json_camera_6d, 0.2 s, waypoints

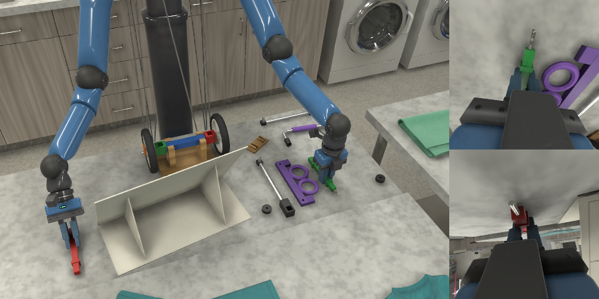R -430 266 1243, 24 97 -1, 94 -23 24, 15. L 332 94 1441, 0 73 68, -93 25 -27, 15. Base. Camera 1062, 0 -73 -68
{"right": {"position": [-0.430, 0.266, 1.243], "rotation": [-0.234, 0.067, 0.970, 0.942, -0.231, 0.243], "gripper": 0.015}, "left": {"position": [0.332, 0.094, 1.441], "rotation": [0.364, 0.635, -0.681, -0.932, 0.245, -0.268], "gripper": 0.015}, "base": [0.000, 0.000, 0.000]}

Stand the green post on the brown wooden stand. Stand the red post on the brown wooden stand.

{"right": {"position": [-0.431, 0.267, 1.242], "rotation": [-0.233, 0.069, 0.970, 0.942, -0.230, 0.243], "gripper": 0.022}, "left": {"position": [0.332, 0.094, 1.441], "rotation": [0.364, 0.635, -0.681, -0.932, 0.245, -0.268], "gripper": 0.007}, "base": [0.000, 0.000, 0.000]}
